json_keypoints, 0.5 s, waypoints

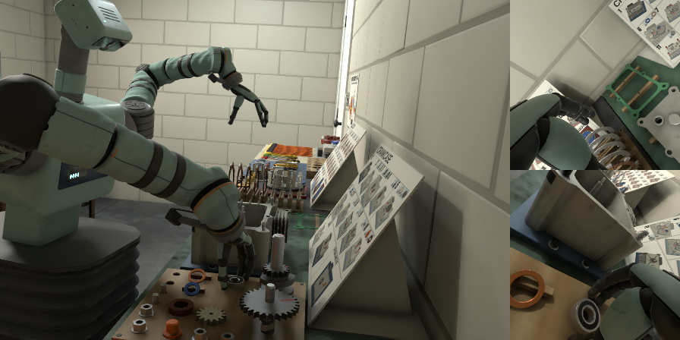R 509 -124 894, 0 0 -100, 27 96 0, 46, tips 13 10 104, 20 69 105, 5 69 105. L 353 423 1132, 0 0 -100, -99 -16 0, 81, tips 13 10 103, 18 -89 104, 3 -90 105. Camera 741 -872 1241, -26 95 -18, 96 28 6
{"right": {"points": [508.7, -124.7, 1013.8, 499.9, -156.3, 893.8, 517.8, -92.6, 893.9], "thumb": [12.9, 9.9, 104.1], "index": [19.8, 68.8, 105.2], "middle": [5.1, 68.6, 105.1]}, "left": {"points": [352.7, 423.6, 1252.1, 303.1, 415.5, 1132.1, 402.5, 431.2, 1132.1], "thumb": [12.7, 10.3, 103.3], "index": [17.8, -89.0, 104.3], "middle": [3.4, -89.5, 105.2]}}

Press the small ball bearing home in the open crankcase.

{"right": {"points": [508.6, -124.9, 1013.8, 502.0, -148.7, 893.7, 515.5, -100.7, 893.8], "thumb": [13.0, 16.7, 104.1], "index": [19.8, 59.2, 105.2], "middle": [5.1, 59.1, 105.0]}, "left": {"points": [352.5, 423.6, 1251.9, 302.9, 415.5, 1131.9, 402.2, 431.2, 1132.0]}}
